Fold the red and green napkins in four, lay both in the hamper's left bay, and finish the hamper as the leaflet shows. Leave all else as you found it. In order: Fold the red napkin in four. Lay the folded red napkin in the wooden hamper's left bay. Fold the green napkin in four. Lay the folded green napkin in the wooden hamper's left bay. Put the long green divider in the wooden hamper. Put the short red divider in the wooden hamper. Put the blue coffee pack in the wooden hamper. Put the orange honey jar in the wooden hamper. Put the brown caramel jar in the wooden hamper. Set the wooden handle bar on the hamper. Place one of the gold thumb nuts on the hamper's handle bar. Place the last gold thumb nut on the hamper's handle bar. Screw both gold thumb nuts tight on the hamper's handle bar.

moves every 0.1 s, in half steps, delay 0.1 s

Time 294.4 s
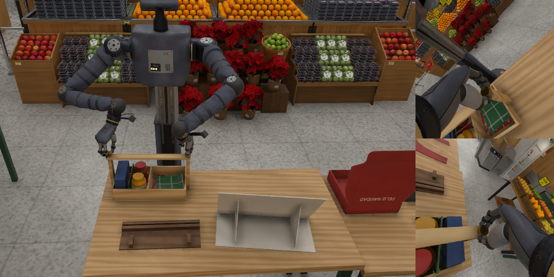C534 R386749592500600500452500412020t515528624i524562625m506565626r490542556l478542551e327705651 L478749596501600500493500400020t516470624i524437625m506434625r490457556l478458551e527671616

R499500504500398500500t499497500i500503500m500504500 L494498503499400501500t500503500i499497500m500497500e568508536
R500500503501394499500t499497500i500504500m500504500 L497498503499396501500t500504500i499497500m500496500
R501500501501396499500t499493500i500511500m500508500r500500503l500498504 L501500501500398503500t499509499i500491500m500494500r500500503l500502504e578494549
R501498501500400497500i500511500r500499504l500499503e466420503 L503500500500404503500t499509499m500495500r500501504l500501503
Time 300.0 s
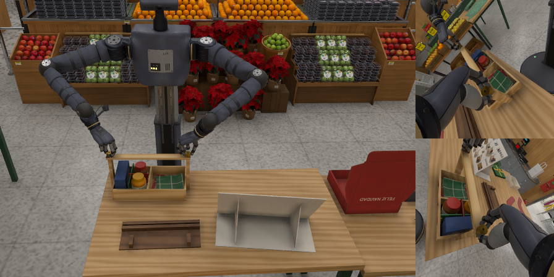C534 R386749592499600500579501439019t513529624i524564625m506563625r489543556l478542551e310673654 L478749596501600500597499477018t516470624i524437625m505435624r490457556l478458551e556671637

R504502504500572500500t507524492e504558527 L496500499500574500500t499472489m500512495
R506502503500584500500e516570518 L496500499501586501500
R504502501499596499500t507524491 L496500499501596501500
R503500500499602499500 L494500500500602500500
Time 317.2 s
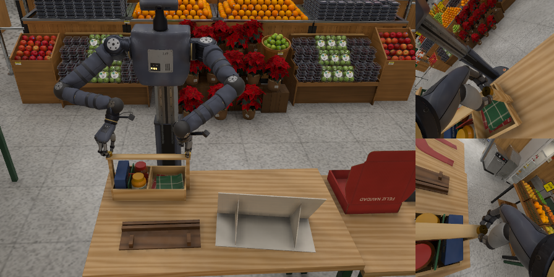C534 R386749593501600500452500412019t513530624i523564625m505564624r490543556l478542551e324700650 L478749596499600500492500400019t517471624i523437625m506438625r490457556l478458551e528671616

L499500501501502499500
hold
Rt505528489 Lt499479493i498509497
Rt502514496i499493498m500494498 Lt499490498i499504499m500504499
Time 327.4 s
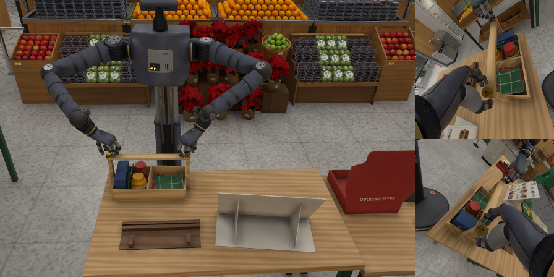C534 R386749592500600500599500516040t515519625i523575626m506574625r490540566l479539560e316675643 L478749597501600500584499554039t515480624i524426625m507426625r490460566l479461560e561664641

R501500499500428500500 L503500497499426499500
R501500499499416501500 L503500497499414499500
R501500499499404501500e562502437 L499500499497402500500e469560480
R500500500501398501500 L497498497497396500500
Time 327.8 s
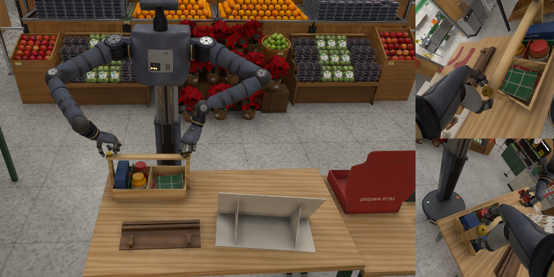C534 R386749593501600500577500564040t515519625i523575626m506574625r490540566l479539560e325677633 L478749597501600501544499590039t515480624i524426625m507426625r490459566l479461560e561676644

R499502499500396503500 L497498497499394499500e435556449
R500502500499394501500 L500500500501394499500
R500500500499400501500e552490461 L499500501501400499500
R499500501500434503500 L499502504500434497500
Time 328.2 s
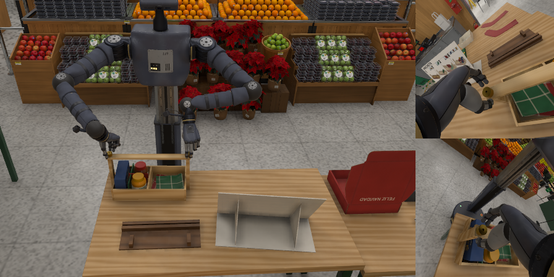C534 R386749592501600500511500599040t515519625i523575626m506574625r490540566l479539560e338676622 L478748596499600500469500595039t515480624i524426625m507426625r490459566l479461560e549688636

R500498500500474503500 L497500503500474497500
L500500503
R500500500
hold
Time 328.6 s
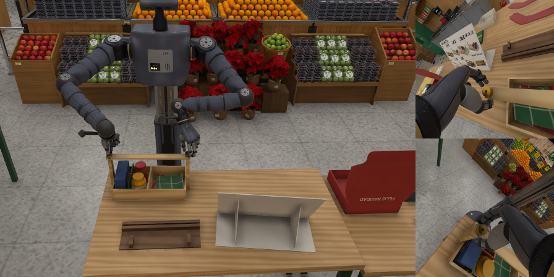C534 R386749593500600500481500598040t515519625i523575626m506574625r490540566l479539560e342675619 L477748596500600500443500582039t515480624i524426625m507426625r490460566l479461560e542693633

hold
hold
R500502500
hold
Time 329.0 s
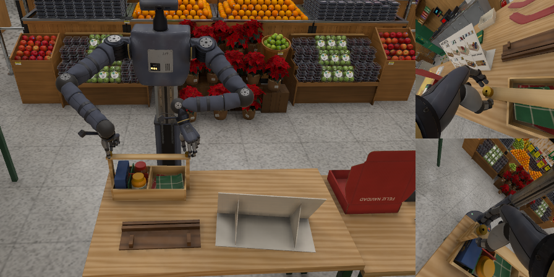C534 R386749592500600500481500598040t515519625i523575626m506574625r490540566l479539560e342675619 L478748596500600500443500582039t515480624i524426625m507426625r490459566l479461560e542693633

hold
hold
R500498500t500508500i500492500m500492500 L499502499t500493500i500507500m500507500
Rt500505499i500497499m500498499 L497502497t500489500i500511500m500511500
Rt501519496i499491498m500491497r500500498l500500498 Lt500489500i500511500m500511500
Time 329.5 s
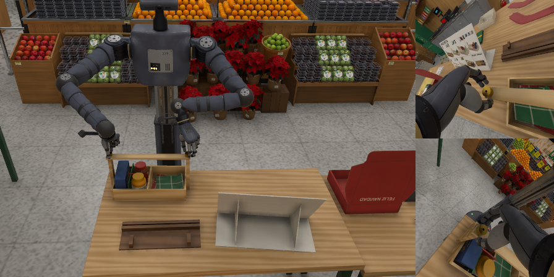C534 R386749592500600500481500598033t515523625i523571626m506571626r490540566l479539560e342675619 L477749596500600500443500582033t515477624i524429625m507429625r490460566l479461560e542693633

R500500500500506500500t500505500i500494500m500495500r499500500l501500500 L500500500500506500500t501491498i499504499m499504499r500500499l500500499
R500500500500542500500t500501501i501497501m500497501r500500501 L500502500500542500500t502477492i499508497m499510495r500500497l500500497e534474511
R500500503500582500500t500502499i501500500m500500501r500500501l500500501e462504524 L500502500500582500500t504463483i498515494m499517491
R499500501499602499500t502521493i499492497m500493496r500500498l500500498 L501500501500602500500t503466485i498514495m500516493r500500497l501499497
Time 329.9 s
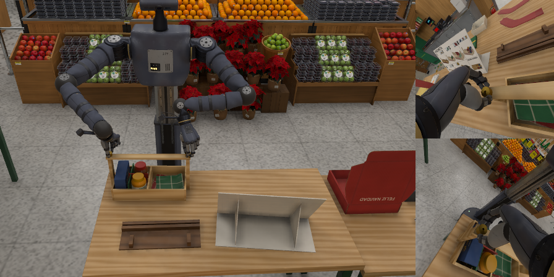C534 R386749592500600500502500600024t515528625i524567626m506567625r490540566l479539559e341676620 L477749596500600500461500592019t516470624i523437624m506435624r490460564l478461558e544691633

R500500500499604499500t504535484i498485494m499485493r500500497 L501498501500606500500t503463482i498515495m499518492r500500497l501499498
R499500501501604499500t506538482i497482494m499483492r500500497l501500497e435502557 L501498499500606500500l501499498e561438543
R500498503501602499500t507539481i497480493m499483493r500500497l501501497 L501500499500604503500t502466483i498513495m499517492r500500497l500500498
R500498503500594497500t508538481m500483493r500500497 L501500499500592503500t501469486i498511496m501515493l500500498
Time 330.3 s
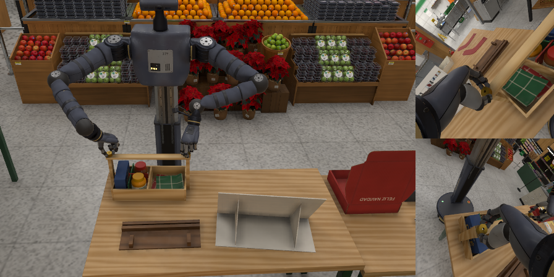C534 R386749592499600500571500570018t512532623i524566625m505564623r490540563l479539557e329677630 L477749597502600501537499593017t517469623i524439624m504435624r490460561l479460555e559679642

R503498503499582499500r500500497l500500498 L501500499500582503500t500472488i498509497m501514494r500499497l500500498e508442494
R503498503500572500500t508535484i497482494m501486494r500500497l500500498e458486548 L500500497500574503500t499475489i498508497m501513494l500499498
R503498503499560499500t508532486i497484495m501488495l500500498 L499498496500560503500t499476491i498507498m500512495r500499497l500499498
R503498503499550499500t508528489i497486496m501490496r500501497l500501498 L499498496500550500500t498477491i499506498
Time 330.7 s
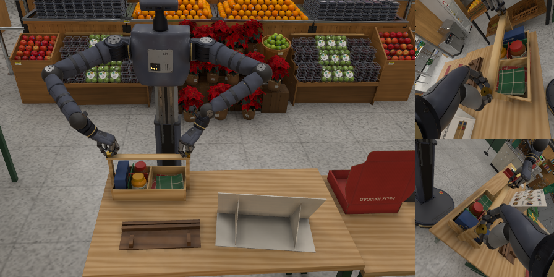C534 R386749592499600500598501519018t512531623i524565625m505563624r490540559l479540554e318675641 L478749597501600500582499557018t517469623i523438624m506435624r490459558l479459553e562666642

R503498503500546500500t507525490i498488496m500491496l500501498 L499498496500546500500m500511496r499499498l500499499
R503498503501544499500t506522492i498489496m500493497 L499498496499546501500e493500490
R503498503500548500500t505520494i498490497m500494498r499501499l500501499e482484524 L499498496499550501500t498475491r499498499e499540504
R503500503500556500500t505519494l500501499 L497498497500556500500t498474489i498507497m500512495e499558504
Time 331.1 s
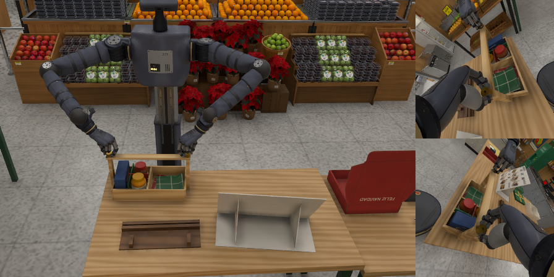C534 R385749592500600500599500485019t514531623i524565625m506563624r490541557l478541552e313674648 L478749596501600500596499527018t517470623i524439624m506435624r490458556l478458551e559660638

R504500501500560500500t505520494r500501499 L497498497501560501500e487558496
R504498501499552499500t505521493r500502499 L496498499501556501500
R504498501499530499500t505523492i498489497m500494497 L494498500500534503500t499473488i499508497m500513494
Lt499471488m500514494
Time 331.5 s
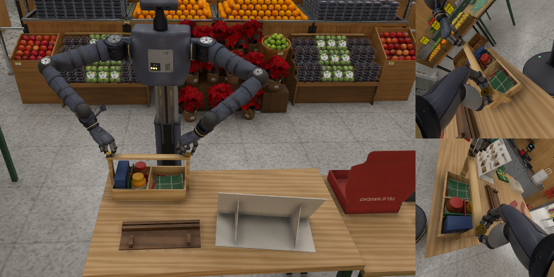C534 R385749592500600500585500448019t514530624i524565625m506563624r490542556l478542551e310670652 L478749596501600500599499488018t516470623i523439623m506435624r489457556l478458551e557670637

Rm500493497 Lt499470487
Rt506524491
R504498501500506500500 L494498500500508500500
R504500501500530500500e497516511 L494498500500532500500
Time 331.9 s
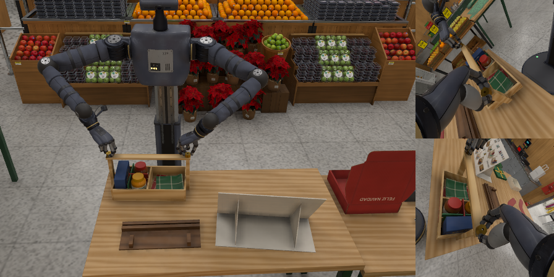C534 R385749592500600500584500446019t514530624i523565625m506563624r490543556l478542551e310670653 L478749596500600500599500485018t516470623i523439623m506435624r489457556l478458551e557671637

R504500501500552500500e496536524 L494498500500554500500
R504500501500558500500e497544525 L493498499501560501500
R506500500499540499500 L492498500501540501500
R506498500497516500500 L492498500501518501500
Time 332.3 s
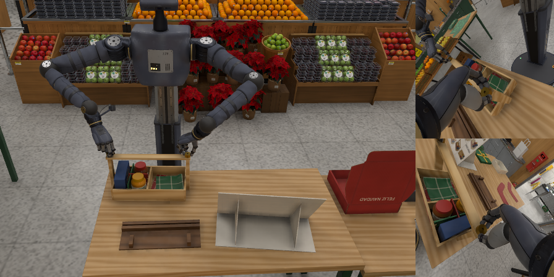C534 R385749593500600501561501421019t514530624i523565625m505563624r490543556l478542551e309675657 L478749596500600500588500453018t516470623i523439623m506435624r489457556l478458551e552673632

Lt498470487
hold
R504500499500502500500 L492498503500504500500
R506500500500532500500e509534506 L493498501500534500500
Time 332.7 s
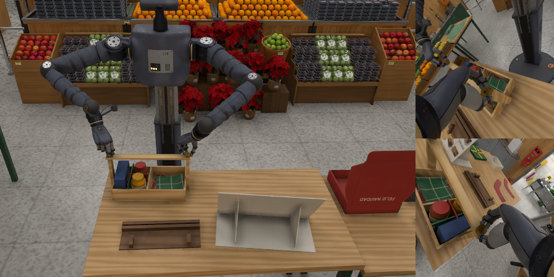C534 R385749593500600500557500418019t514530624i523565625m505563624r490543556l478542551e309677658 L479749596500600500586500449018t516470623i523439623m506435624r489457556l478458551e550673631

R507500499500568500500e517566508 L492498500500570500500
R506500497499564499500 L492496500503564500500
R506498497499532499500 L490496501503532500500
L490498501501510501500t497470487i499507498
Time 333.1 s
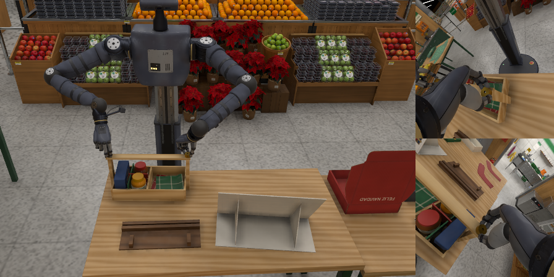C534 R385749593500600501524500403019t513530624i523565625m505563624r490543556l478542551e311685659 L479749596500600500562500422018t516470623i523439623m506435624r489457556l478458551e543674626

hold
hold
R506500497499526499500 L492498503500528500500e477494483
R506500497500566500500 L492498503500570500500t496471488e449490466
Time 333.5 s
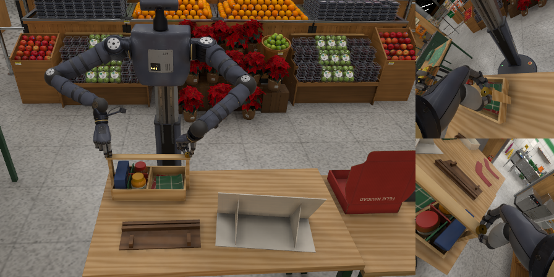C534 R385749593500600501520501402019t513530624i523565625m505563624r490543556l478542551e312686659 L479749596500600500560500420018t516470623i524439624m506435624r489457556l478458551e542674625

R506498497500568500500t507524491i499489496m500494498 L490498501501572501500
R506498497497536500500 L490498501503538500500
Lt495472488i499507498m500513495
Rt510525491
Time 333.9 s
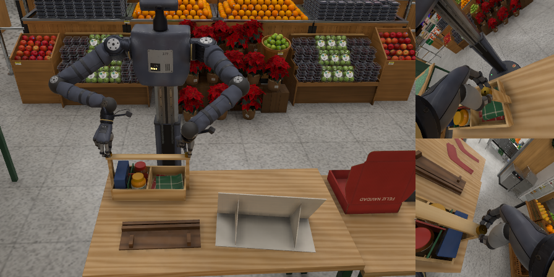C534 R385749593500600500484500401019t511530624i524564625m505563624r490543556l478542551e317694655 L479749596500600500527500404018t517470623i524438624m506435624r489457556l478458551e534673620

R504498496500500500500i498489496m500493497 Lt493473489i499507498m500512495
R504500496500526500500t510525491 L492498503500528500500
R504500496500568500500 L492496503500570500500
R506498497500568500500t510526490 L490496501501572501500t493474489i498506498e455490478
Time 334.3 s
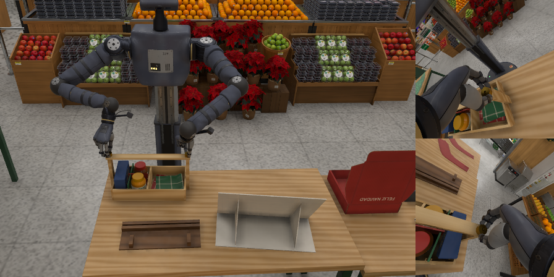C534 R385749593500600500470500404019t512530624i524564625m505563624r490543556l478542551e318695654 L479749596501600499513499401018t517470623i524438624m506435624r489457556l478458551e533673619

R506498497500536500500 L492498500501538501500
Rt512527490i497488496m500492497 Lt490476490
L494496503500504500500t489476489i499509497
R503498497t512528489i497487496m500491497 Lt489474488i499510496m501514494
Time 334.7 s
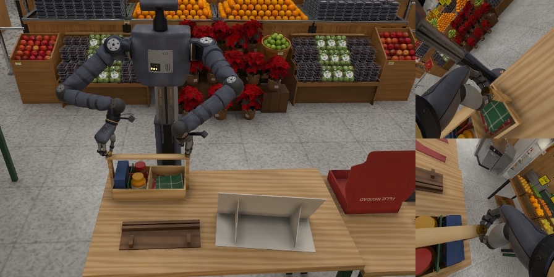C534 R386749593500600501448501415019t511531623i524565625m505564624r490543556l478542551e325702650 L478749596500600500489500401018t519469623i523436624m505435624r489457556l478458551e527672616

R503498497499526499500t512527489 L493498501500530500500
R503498497499568499500e561538467 L494498503500570500500
R504500496499570501500t513526490 L493498501501572501500t489472487i499509497
R503500497500538503500 L490496501501540501500i499506499m499517493
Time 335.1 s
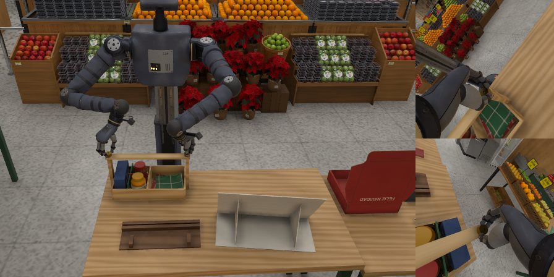C534 R386749593501600500425500433019t513531623i523565625m505566625r490543556l478542551e330706647 L479749596500600499460500408015t518467623i523440623m507433625r489457556l478458551e524671615

R500500500t510524491m500487495 L487496501t492474487i499506499m498523490
Rt503521492m500485494 Lt493477489i500503500m497525489
Rt501520492i499489496m500486494 Lt495480491i500501500m497523491
Rt500509497i499495498m501493497 Lt499497499i500498501m497511497
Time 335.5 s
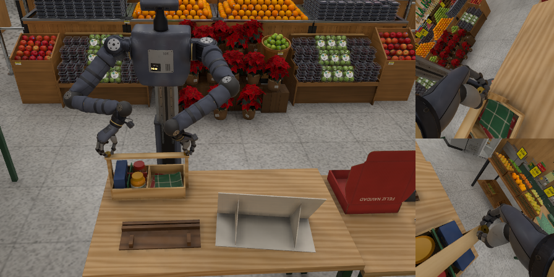C534 R385749592499600500419499441013t523537622i522563624m504567625r490543556l478542551e335708645 L479749596500600500451500413001t511456619i522447622m509431625r489457556l478458551e522671614

R504498501t497496501i500501500m501500500 Lt504507502m501500500
Rt497494501i500503500m501501500 L489494503t504509502i500497500m500498499
Rt497494501i500504500m500502500 Lt502509502i500496500m500498499
Rt498494501i500504501m500503500 Lt501507501i500495500m499498499
